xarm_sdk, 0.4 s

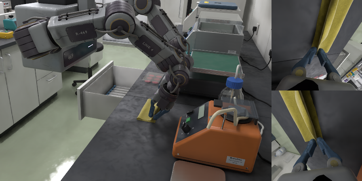R 385 -58 877, -42 0 -91, 91 1 -42, 2. L 384 79 878, -42 0 -91, -91 -1 42, 2. Base. Camera 532 -871 1343, -24 88 -41, 96 28 4
right.set_servo_cartesian([384.7, -57.7, 876.6, -155.2, 0.0, 90.4])
right.set_gripper_position(18)
left.set_servo_cartesian([383.6, 78.5, 877.6, 155.3, 0.1, -89.6])
left.set_gripper_position(22)
base.move(0.0, 0.0, 0.0)

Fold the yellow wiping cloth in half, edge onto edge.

right.set_servo_cartesian([384.8, -57.7, 876.6, -154.8, 0.3, 90.4])
right.set_gripper_position(255)
left.set_servo_cartesian([383.5, 78.5, 877.6, 155.3, 0.1, -89.6])
left.set_gripper_position(258)
base.move(0.1, 0.1, 0.0)
